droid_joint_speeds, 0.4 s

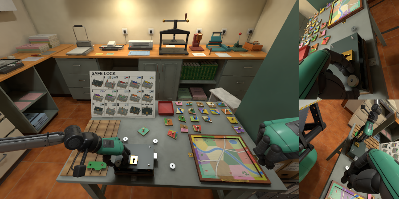R joints 5 59 18 129 107 -102 -49, 296 -260 1082, 0 0 -100, -3 100 0, 0, tips 15 59 118, 22 44 122, 5 40 120, -10 42 57, -21 42 51. L joints 79 74 -108 123 82 -31 -21, 356 172 877, 0 1 -100, -42 91 0, 34, tips 15 -22 125, 24 -71 125, 7 -71 125, -10 -40 66, -21 -39 60. Torso joints 324. Base. Head 6 34. Camera 111 10 1395, 80 9 -60, 11 -99 -1

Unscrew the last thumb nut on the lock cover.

[0.00, 0.00, 0.00, 0.00, 0.00, 0.00, 0.00, 1.00, 0.000, 0.000, 0.000, 0.000, 0.000, 0.000, 0.000, 0.000, 0.000, 0.000, 0.000, 0.000, 0.000, 0.000, 0.000, -0.08, -0.38, 0.26, -0.56, 1.17, -0.89, -2.12, 0.64, 0.000, 0.000, 0.000, 0.000, 0.000, 0.000, 0.000, 0.000, 0.000, 0.000, 0.000, 0.000, 0.000, 0.000, 0.000, 0.000, 0.000, 0.000, 0.000, 0.00, 0.00]
